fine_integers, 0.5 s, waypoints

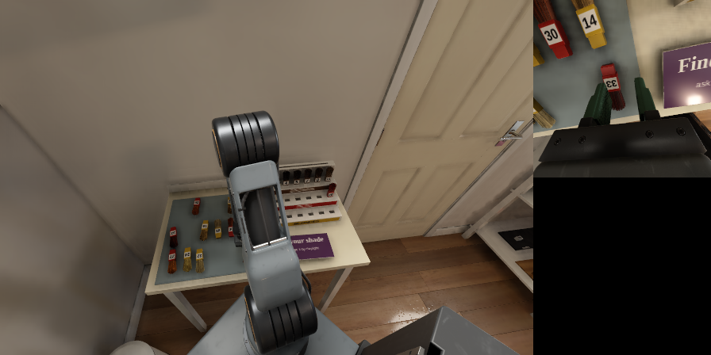R 309 -154 57, 16 -17 -97, -70 -71 1, 36. Base. Head -48 44. Camera -5 106 783, 48 -53 -70, -74 -67 0
30877,-15390,5684,28021,-11428,3260,3577,0,0,0,-8353,7725

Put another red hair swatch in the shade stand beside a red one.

31845,-13722,4032,28337,-11354,2852,3577,93,-3,-10,-8358,7728
